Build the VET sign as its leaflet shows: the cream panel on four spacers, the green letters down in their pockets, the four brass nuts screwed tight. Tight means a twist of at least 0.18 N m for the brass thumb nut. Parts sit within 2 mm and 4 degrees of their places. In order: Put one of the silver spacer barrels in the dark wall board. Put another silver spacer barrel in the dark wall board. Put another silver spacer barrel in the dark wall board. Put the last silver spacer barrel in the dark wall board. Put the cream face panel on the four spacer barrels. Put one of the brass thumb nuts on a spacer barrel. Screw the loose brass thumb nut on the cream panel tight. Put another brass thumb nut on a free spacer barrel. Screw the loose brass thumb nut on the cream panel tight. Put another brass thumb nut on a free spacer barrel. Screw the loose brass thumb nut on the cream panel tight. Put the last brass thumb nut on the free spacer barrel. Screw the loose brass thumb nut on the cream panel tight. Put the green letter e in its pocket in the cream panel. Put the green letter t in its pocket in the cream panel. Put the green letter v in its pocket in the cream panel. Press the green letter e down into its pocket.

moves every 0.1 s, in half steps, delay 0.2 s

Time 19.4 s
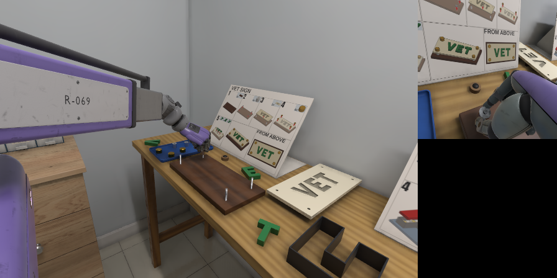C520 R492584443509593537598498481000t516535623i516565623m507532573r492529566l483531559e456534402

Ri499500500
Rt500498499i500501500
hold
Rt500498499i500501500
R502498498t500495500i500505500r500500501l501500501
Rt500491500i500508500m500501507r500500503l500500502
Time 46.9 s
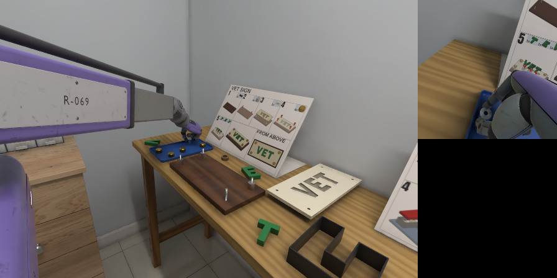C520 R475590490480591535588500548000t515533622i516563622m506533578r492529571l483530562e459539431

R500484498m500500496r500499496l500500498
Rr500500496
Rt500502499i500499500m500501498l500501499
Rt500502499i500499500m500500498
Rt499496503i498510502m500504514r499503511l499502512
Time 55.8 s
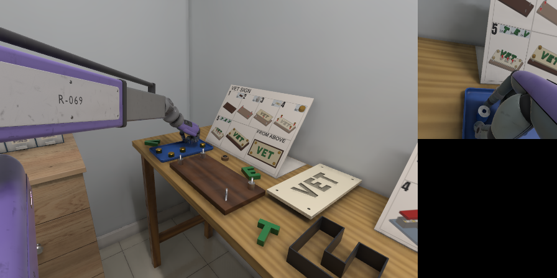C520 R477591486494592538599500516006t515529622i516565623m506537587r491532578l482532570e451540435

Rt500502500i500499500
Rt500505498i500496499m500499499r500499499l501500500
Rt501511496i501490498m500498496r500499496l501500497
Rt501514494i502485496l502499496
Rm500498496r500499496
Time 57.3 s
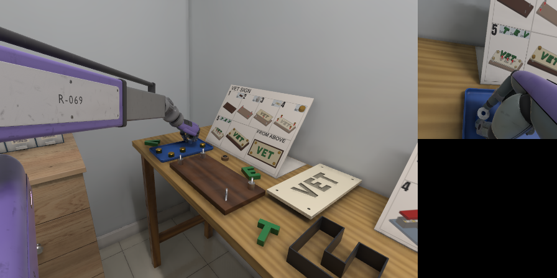C520 R477590486493592538599500516000t515532622i516560622m507532574r492528567l483530558e451538435

Rt503517494m500501497r500500497
hold
R501494496
R503478493500502500500
R505458485498506500500
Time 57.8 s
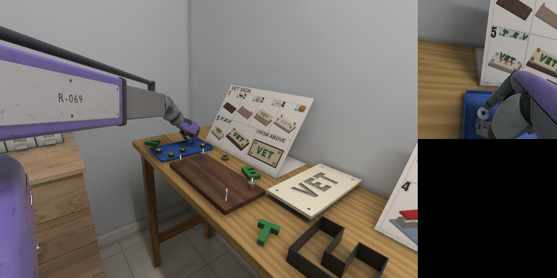C520 R477589486493592538599500516000t515532622i516560622m507533570r492529565l483531556e451538434

R515454464496514501500
R527460440494522501500
R537466417494532501500
R540470402492538502500
R540472394492540502500
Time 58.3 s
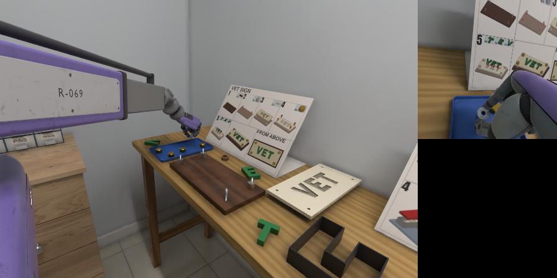C520 R480581478497593536600501506000t515532622i516560622m507533570r492529565l483531556e453529429

R540474394492540502500
R540476392494542499500
R537480391494542499500
R533484387496542499500
R531486388496542499500
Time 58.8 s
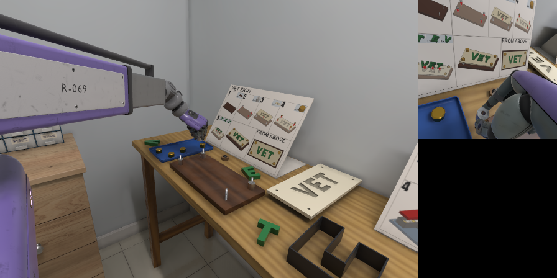C520 R491575453507595531596502472000t515532622i516560622m507533570r492529565l483531556e456523415

R530488392496540499500
R527490399498538498500
R524492404497536496500
R522494404497536496500
R522496404499534496500
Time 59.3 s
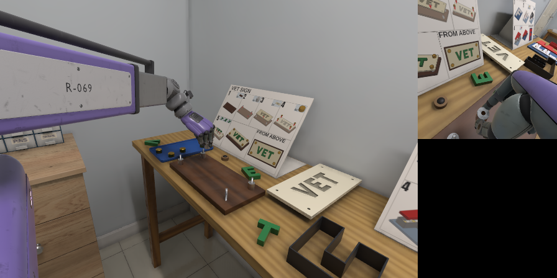C520 R498572425518595525580500440000t515532622i516560622m507533570r492529565l483531556e460521401

R519498402500534498500
R517500403501534496500
R517502403501534496500
R515504403501534496500
R515504401503534495500
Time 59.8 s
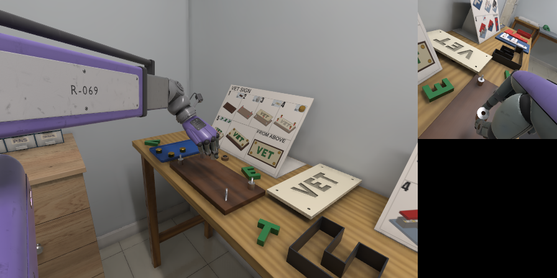C520 R503571404527594520563499422000t515532622i516560622m507533570r492529565l483531556e464521388

R511506402503534495500
R510508404503532495500
R508508419503526495500
R506506438502520498500
R505502464500512498500
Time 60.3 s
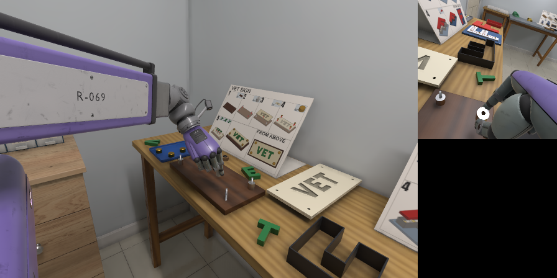C520 R506573379536592515538500407000t515532622i516560622m507533570r492529565l483531556e468523373

R503500485500506500500
hold
hold
R511506502
R519512504t504517494i502488497
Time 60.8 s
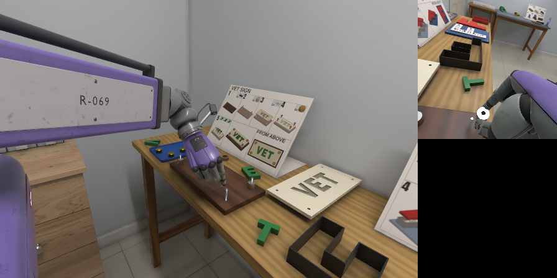C520 R507574375537592513533500406000t515532622i516560622m507533570r492529565l483531556e469523370

R519516504
R513516502
R506516501
R502514500
hold
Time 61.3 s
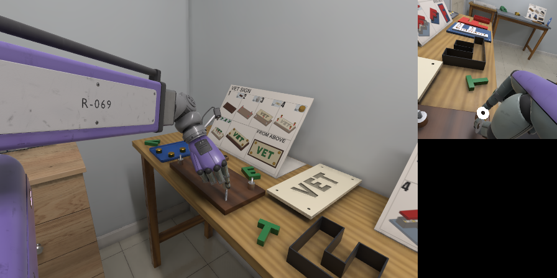C520 R510578376537592513533500406000t517532622i516560622m507533570r492529565l483531556e471527371

R500502498
hold
hold
R502514498
R502530498t501517494
R502540498
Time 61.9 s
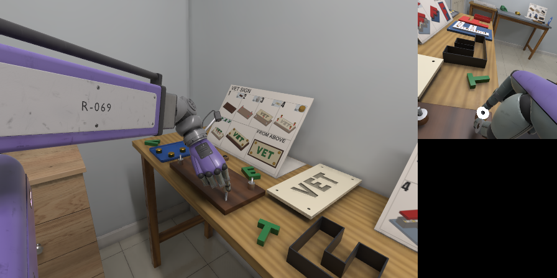C520 R510579376537592513533500406000t517532622i516560622m507533570r492529565l483531556e471528372

R500536498t501513496i501491498
R500522498t500504499i500497500r500500499
Rt501500500i500501500r500500499
Rt501499500r499500500
Ri500501500r499500500
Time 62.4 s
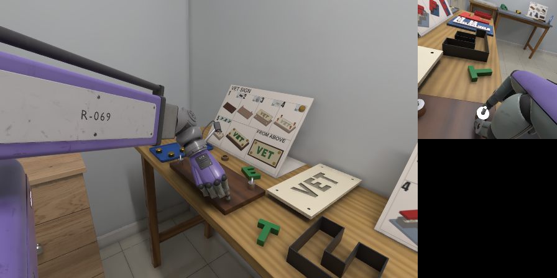C520 R510587376537592513533500406001t516531622i516560622m507533570r492529565l483531556e472534372

Rt500499500r500500499
Rt500497499i500503500r500500499
Rt499494499i499508501m500500504r500500503l500499504
Rt499493500i499509501m500501506r500501507l499500505
Rt499496500m500502511r500501505l500500510
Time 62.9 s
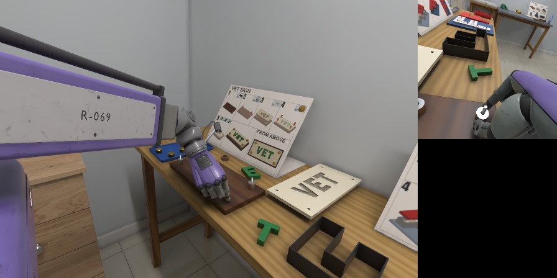C520 R510587376537592513533500406004t517528622i516563622m507533570r492529565l483531556e472534372

Rt499499500m500501506r500501503l500501505
Rm500500507r499502506l500501505
Rm500501506r499502506l500502504
Rr500501503
Rr500501502
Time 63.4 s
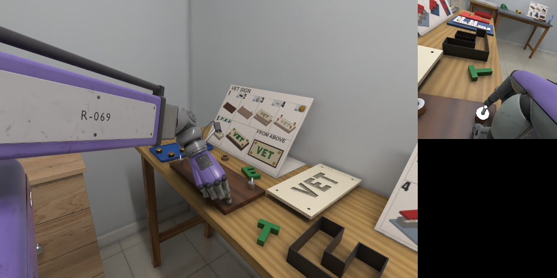C520 R510587376537592513533500406014t516524622i515571623m507534583r491531575l482532566e472534372

Rm500502502r500500501l500500503
Rl500500503
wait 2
R495486497
R489472494
R486462493
R488466492
